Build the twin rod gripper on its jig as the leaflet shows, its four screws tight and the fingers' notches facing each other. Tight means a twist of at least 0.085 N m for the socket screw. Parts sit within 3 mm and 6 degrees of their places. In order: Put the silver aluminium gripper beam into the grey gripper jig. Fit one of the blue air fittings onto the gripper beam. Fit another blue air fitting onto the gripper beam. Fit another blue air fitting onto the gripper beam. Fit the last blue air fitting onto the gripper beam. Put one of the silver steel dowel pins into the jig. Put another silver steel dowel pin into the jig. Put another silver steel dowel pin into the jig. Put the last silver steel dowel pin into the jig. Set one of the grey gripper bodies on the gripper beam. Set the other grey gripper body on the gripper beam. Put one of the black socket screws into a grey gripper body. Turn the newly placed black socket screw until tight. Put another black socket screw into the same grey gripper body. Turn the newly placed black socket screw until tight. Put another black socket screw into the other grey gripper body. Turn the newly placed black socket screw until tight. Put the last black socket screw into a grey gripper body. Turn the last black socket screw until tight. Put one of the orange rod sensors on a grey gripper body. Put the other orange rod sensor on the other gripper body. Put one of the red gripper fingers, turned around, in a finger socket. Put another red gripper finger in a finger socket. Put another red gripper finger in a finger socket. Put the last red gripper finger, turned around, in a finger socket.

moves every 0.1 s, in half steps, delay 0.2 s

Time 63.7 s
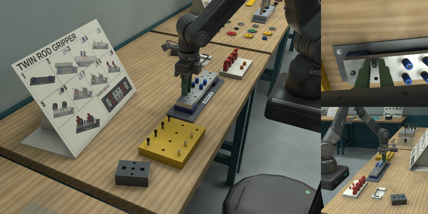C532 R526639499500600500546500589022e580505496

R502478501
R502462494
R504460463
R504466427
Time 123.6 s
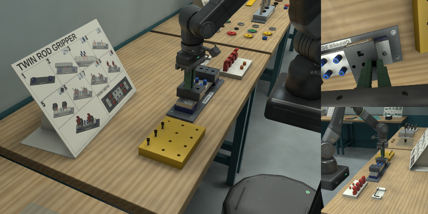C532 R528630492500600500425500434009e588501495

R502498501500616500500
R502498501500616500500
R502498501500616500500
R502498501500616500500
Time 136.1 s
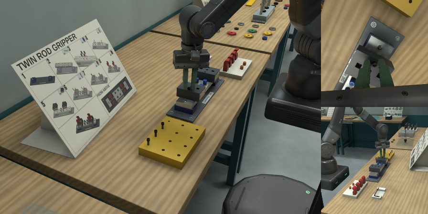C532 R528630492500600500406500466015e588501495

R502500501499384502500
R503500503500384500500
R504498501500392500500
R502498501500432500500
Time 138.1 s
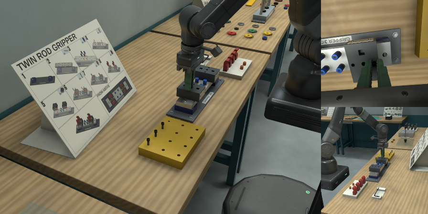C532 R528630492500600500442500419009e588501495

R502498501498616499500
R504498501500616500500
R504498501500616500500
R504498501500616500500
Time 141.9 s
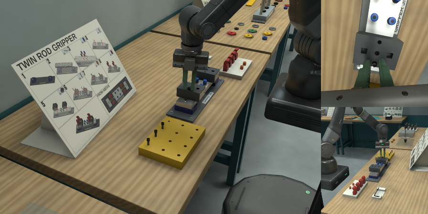C532 R528631492500600500600500492015e588501495

R502500501500384500500
R502500501500384500500
R501498503500384500500
R501498503500384500500
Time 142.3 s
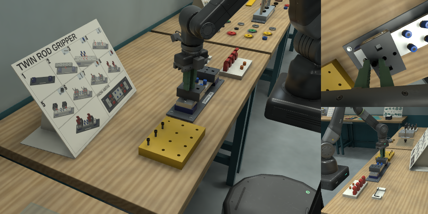C532 R528631492500600500560500580015e588501495

R502498501500384500500
R502498501500384500500
R502498501500384500500
R501500503499384502500
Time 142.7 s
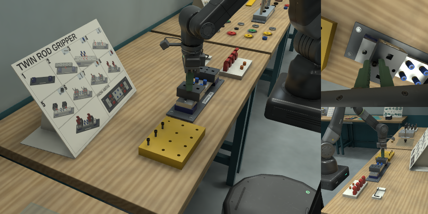C532 R528630492500600500476500597015e588501495

R501500503499384502500
R504498501500384500500
R502498501500384500500
R502498501500384500500
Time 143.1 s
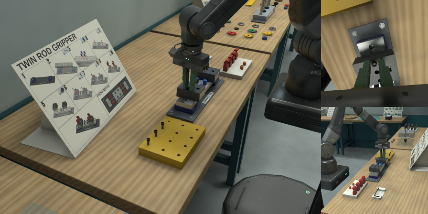C532 R528631492500600500414500552015e588501495

R502498501500384500500
R502498501499384502500
R501500503499384502500
R503500503500384500500
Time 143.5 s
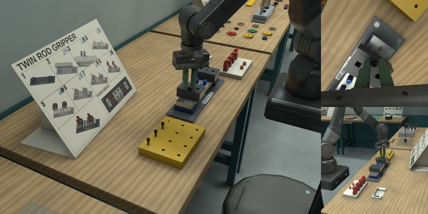C532 R528630492500600500406500466015e588501495

R502498501500384500500
R502498501499384502500
R502498501499410502500
R502498501500458500500
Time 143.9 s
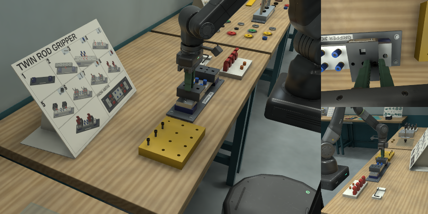C532 R528630492500600500479500402015e588501495

R502498501500490500500
hold
hold
R501500503500500500485
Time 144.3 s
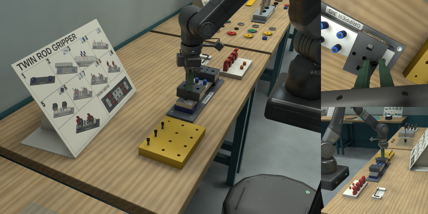C532 R528630492500600500509500400015e588501495

hold
hold
R504498501
hold
hold
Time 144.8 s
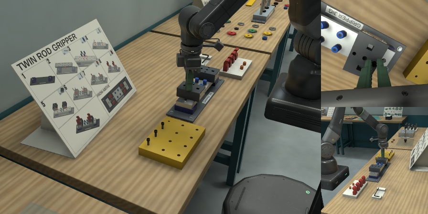C532 R528631492500600500509500400009e588501495

R504498501500526500500
R504498501500574500500
R504498501500606500500
R504498501500616500500
R504498501500616500500
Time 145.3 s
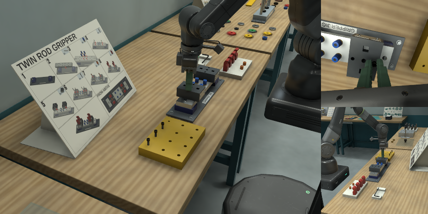C532 R528631492500600500461500408009e588501495

R504498501500616500500
R504498501500616500500
R502498501500616500500
R502498501498616499500
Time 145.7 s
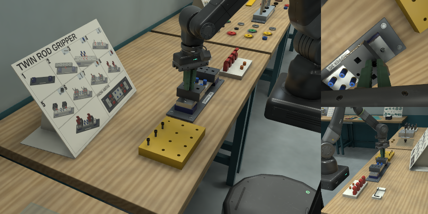C532 R528631492500600500404500472009e588501495

R502498501498616499500
R502498501500616500500
R502498501500616500500
R502498501500616500500
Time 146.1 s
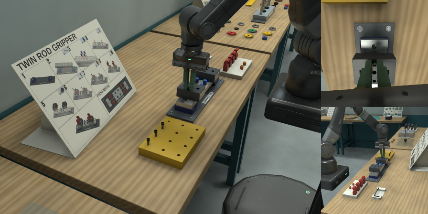C532 R528631492500600500418500558009e588501495

R502498501500616500500
R502498501498616499500
R502498501498616499500
R502498501500616500500
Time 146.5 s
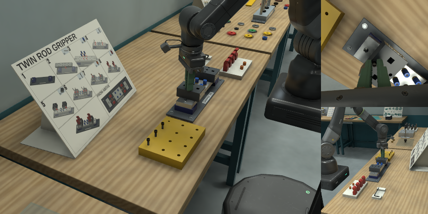C532 R528631492500600500483500598009e588501495

R502498501500618500500
R502498501500616500500
R502498501500616500500
R502498501500616500500
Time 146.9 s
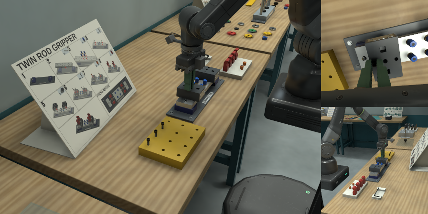C532 R528631492500600500566500575009e588501495

R502498501500616500500
R502498501500616500500
R502498501500616500500
R504498501500616500500
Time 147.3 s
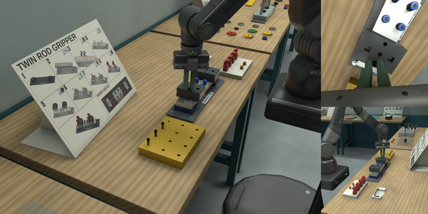C532 R528631492500600500600500496009e587501495

R504498501500616500500
R504498501500590500500
R504498501500542500500
hold
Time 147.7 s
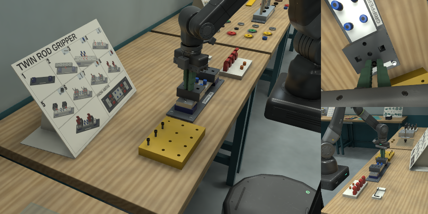C532 R528631492500600500557500418009e588501495

hold
R504498501500500500510
R504498501500500500507
hold
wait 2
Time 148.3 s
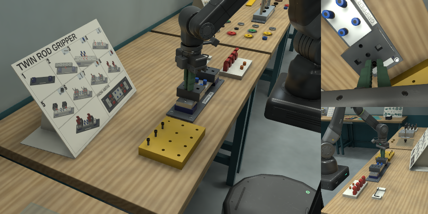C532 R528631492500600500553500415012e588501495

hold
R499498502500492500500
R501498503499454502500
R502500501499412502500
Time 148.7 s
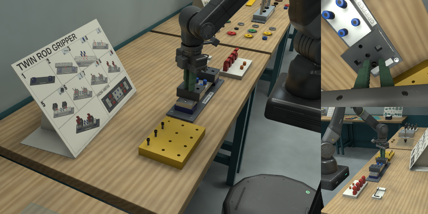C532 R528631492500600500555500417016e588501495

R502498501500394500500
R502498501500390500500
R502498501500390500500
R501500503500390500500
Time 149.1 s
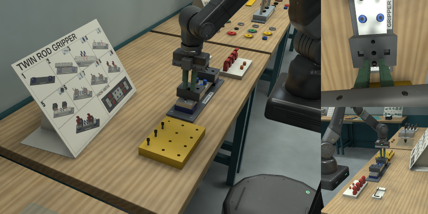C532 R528631492500600500597500476016e588501495

R501500503500390500500
R502498501500392500500
R504498501500392500500
R502498501499390502500
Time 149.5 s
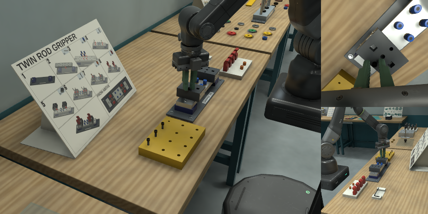C532 R528631492500600500582500557016e588501495

R502498501499390502500
R504498501500390500500
R502498501500390500500
R501498503500392500500
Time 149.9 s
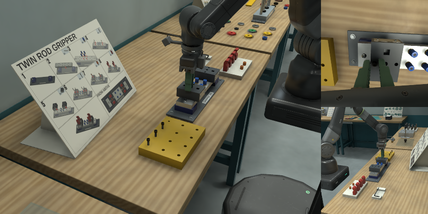C532 R528631492500600500523500597016e588501495

R501500503500392500500
R502500501500390500500
R502498501500390500500
R502498501500390500500
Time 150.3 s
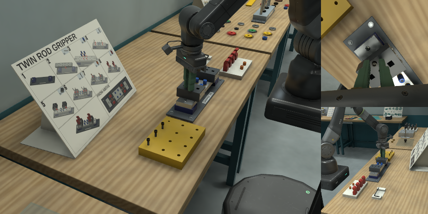C532 R528631492500600499434501575016e588501495

R501498503499390502500
R501498503499390502500
R504498501501390503500
R502498501502390501500
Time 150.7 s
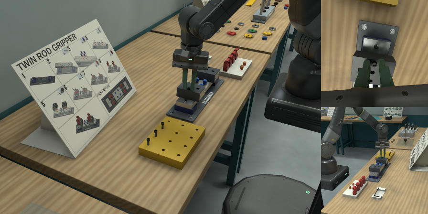C532 R528630492500600499400500501016e588501495

R502498501500392500500
R502500501500398500500
R504500501500436500500
hold
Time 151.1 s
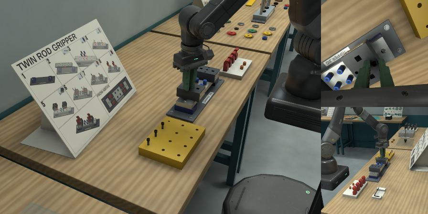C532 R528631492500600500431500427016e588501495

R501498503
hold
R502498501500500500485
hold
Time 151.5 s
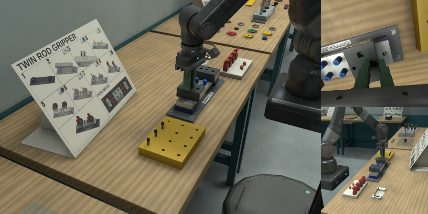C532 R528631492500600500438500421016e588501495

hold
hold
hold
hold
R501498503499508502500
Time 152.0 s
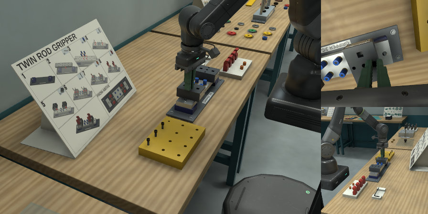C532 R528630492500600500439500421008e588501495

R501500503499546502500
R501500503500588500500
R501500503500606500500
R501500503500608500500
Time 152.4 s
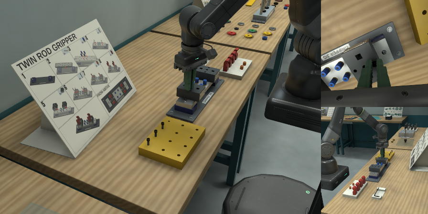C532 R528630492500600500415500447008e588501495

R503500503500608500500
R503500503500608500500
R503500503500608500500
R503500503500610500500
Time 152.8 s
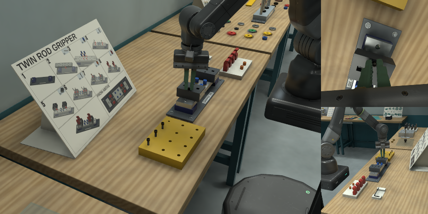C532 R528631492500600500404500527008e588501495

R504500501500610500500
R504500501498608499500
R504500501498608499500
R504500501501608498500
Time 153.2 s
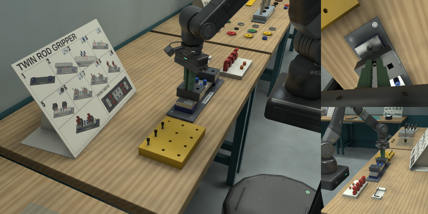C532 R528631492499600500456500590008e588501495

R504500501501608498500
R504498501498610499500
R504498501498610499500
R504498501500610500500
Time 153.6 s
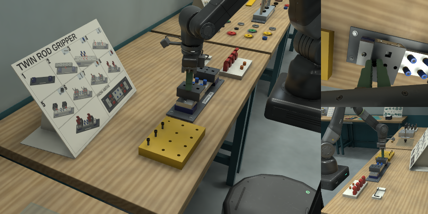C532 R528631492500600500537500593008e588501495

R501498503500610500500
R501498503500610500500
R501500503500610500500
R504500501500600500500
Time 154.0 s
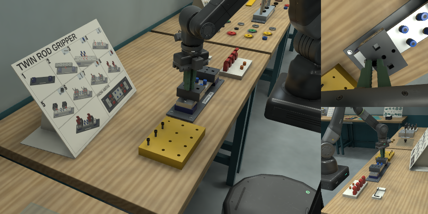C532 R528631492500600500590500544008e588501495

R502498501500562500500
R504498501500522500500
hold
R502498501500502500500
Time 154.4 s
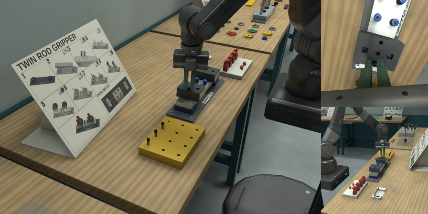C532 R528631492500600500599500487009e588501495

hold
hold
R502498501500548500500
R502498501500588500500
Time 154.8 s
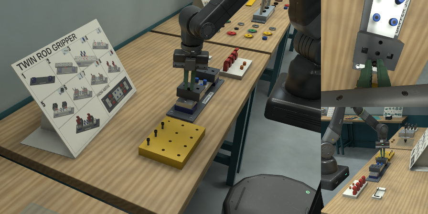C532 R528631492500600500599500486009e588501495

R504498501500564500500
hold
hold
R504500501500500500500
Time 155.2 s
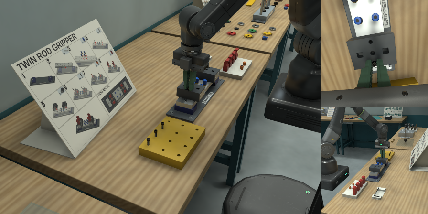C532 R528631492500600500584500446008e588501495

hold
R504500501500508500500
R504500501500548500500
R504500501500582500500
R502498501500562500500
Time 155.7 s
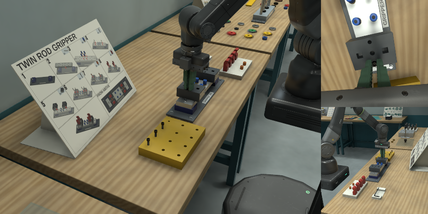C532 R528631492500600500574500433008e588501495

hold
R502498501
hold
R502498501499500502514
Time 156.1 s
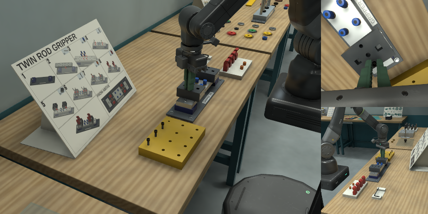C532 R528631492500600500553500415008e588501495

hold
hold
hold
hold
R501486498500494500500
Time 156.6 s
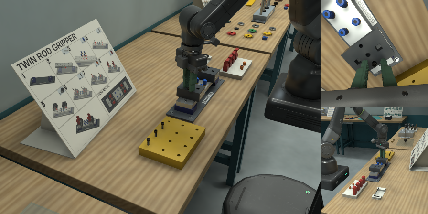C532 R528630492500600500553500415022e588501495

R498474493500484500500
R491478482500456500500
R483486469500426500500
R478494461500406500500
R477498456500396500500
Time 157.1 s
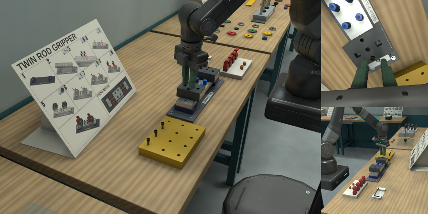C532 R526627489500600500573500431022e589501494

R476502454500392500500
R475504455500392500500
R475506455500392500500
R475506455498392499500
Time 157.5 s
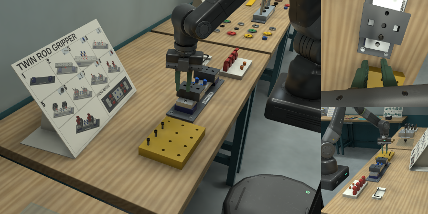C532 R520627478500600500600500504022e585504489

R476508454498392499500
R476510454499392502500
R476512454499392502500
R475514455500392500500
